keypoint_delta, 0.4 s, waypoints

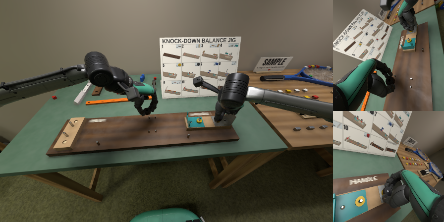R 217 362 324, 0 100 0, 63 0 78, 22, tips 16 29 124, 24 64 124, 6 67 125, -10 43 56, -22 42 51. L -70 327 321, -1 100 0, -71 -1 -71, 23, tips 16 -27 125, 24 -64 125, 7 -66 126, -10 -41 61, -21 -40 56. Base. Head -5 38. Camera 434, 1 72 70, 100 -1 0

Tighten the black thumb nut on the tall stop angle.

R500500499497501497503501504t500498500i500502500m500502500r500500500l501499501 L500500499510500511488500489t500496499i500501500m499503499r500500499l501500500 B500500500
